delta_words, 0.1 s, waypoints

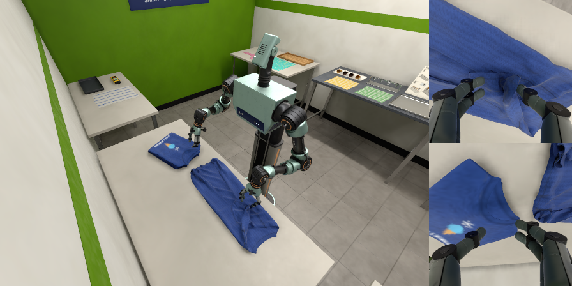R -168 954 1068, -31 93 -20, 54 0 -84, 49, tips 0 -34 146, 12 33 147, -12 33 147. L 195 1027 632, -16 98 -8, 81 9 -58, 53, tips 0 36 145, 12 -34 147, -12 -35 147. Base. Camera 1895, 0 67 75, 100 0 0

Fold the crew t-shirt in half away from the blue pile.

R right 0 tipaway 0t500500500i500500500m500500500 L right 4 up 25 away 1 cw 2 tipleft 3 close 1t500500500i500500500m500500500 B500500500
